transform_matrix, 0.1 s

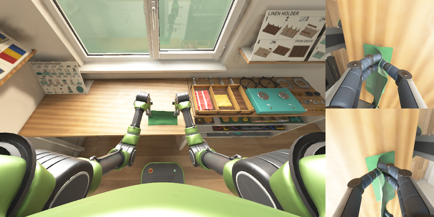R 544 -110 853, -24 8 -97, -97 2 24, 0, tips 0 -3 146, 12 4 147, -12 5 147. L 545 109 852, -24 -8 -97, 97 1 -24, 0, tips 0 3 146, 12 -5 147, -12 -4 146. Base. Head 0 58. Camera 103 0 1646, 53 0 -85, 0 -100 0
right matrix: -0.043 -0.970 -0.241 0.544 -0.996 0.024 0.082 -0.110 -0.074 0.244 -0.967 0.853; gripper: 0.000; thumb: 0.000 -0.003 0.146; index: 0.012 0.004 0.147; middle: -0.012 0.005 0.147
left matrix: -0.028 0.970 -0.242 0.545 0.997 0.009 -0.078 0.109 -0.073 -0.244 -0.967 0.852; gripper: 0.000; thumb: 0.000 0.003 0.146; index: 0.012 -0.005 0.147; middle: -0.012 -0.004 0.146
base: 0.000 0.000 0.000
head: -0.001 1.013

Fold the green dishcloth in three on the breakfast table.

right matrix: -0.044 -0.952 -0.304 0.563 -0.997 0.020 0.081 -0.111 -0.071 0.307 -0.949 0.844; thumb: 0.000 0.027 0.125; index: 0.012 -0.019 0.133; middle: -0.012 -0.020 0.133
left matrix: -0.024 0.952 -0.306 0.564 0.997 0.001 -0.075 0.110 -0.071 -0.307 -0.949 0.843; thumb: 0.000 -0.027 0.124; index: 0.012 0.020 0.132; middle: -0.012 0.019 0.133
